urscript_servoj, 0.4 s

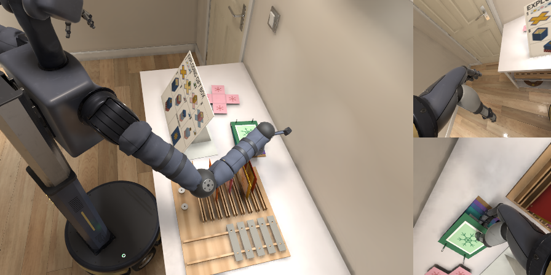R joints 24 46 -10 76 61 -85 125, 574 -423 50, 53 64 -55, -32 -45 -83, 15, tips 15 32 124, 23 62 126, 6 62 125, -10 40 66, -21 39 59. L joints 61 124 -41 142 101 -58 30, 317 374 342, 0 0 -100, -100 0 0, 96, tips 15 12 123, 21 -106 124, 4 -106 125, -13 -107 122, -28 -104 102. Torso joints 720. Base. Camera -168 -729 1002, 50 38 -78, 66 -75 6
servoj([0.4274, 0.8038, -0.1777, 1.3249, 1.0687, -1.4757, 2.1768]) # right
rq_move(216) # right
set_thumb([0.015, 0.032, 0.124]) # right
set_index([0.023, 0.062, 0.126]) # right
set_middle([0.006, 0.062, 0.125]) # right
set_ring([-0.010, 0.040, 0.066]) # right
set_little([-0.021, 0.039, 0.059]) # right
servoj([1.0582, 2.1693, -0.7085, 2.4788, 1.7701, -1.0208, 0.5228]) # left
rq_move(0) # left
set_thumb([0.015, 0.012, 0.123]) # left
set_index([0.021, -0.106, 0.124]) # left
set_middle([0.004, -0.106, 0.125]) # left
set_ring([-0.013, -0.107, 0.122]) # left
set_little([-0.028, -0.104, 0.102]) # left
set_torso([0.720])
set_base([0.000, 0.000, 0.0000])

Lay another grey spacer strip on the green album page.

servoj([0.4930, 0.8443, -0.2322, 1.3542, 1.0210, -1.6183, 2.2497]) # right
set_thumb([0.015, 0.033, 0.124]) # right
set_index([0.023, 0.062, 0.125]) # right
set_ring([-0.010, 0.040, 0.065]) # right
servoj([1.0588, 2.1697, -0.7103, 2.4780, 1.7705, -1.0201, 0.5211]) # left
set_base([0.000, 0.000, 0.0004])
